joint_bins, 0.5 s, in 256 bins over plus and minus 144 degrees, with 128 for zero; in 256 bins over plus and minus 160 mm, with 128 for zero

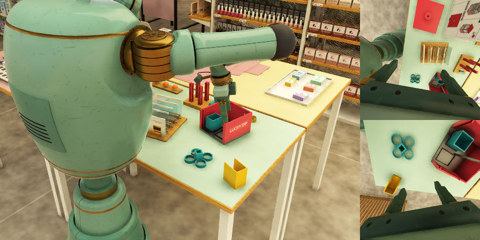R joints 98 41 -120 114 -131 85 -64, 416 -226 186, 9 -17 -98, 90 44 1, 72. L joints 115 35 -109 132 125 -88 28, 317 120 327, 0 0 -100, 100 0 0, 110. Torso joints 417. Base. Camera -552 -787 831, 67 53 -52, 62 -78 0

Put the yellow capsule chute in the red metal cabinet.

121 144 128 135 123 128 152 168 128 128 128 128 128 128 128 255 128 128 128 128
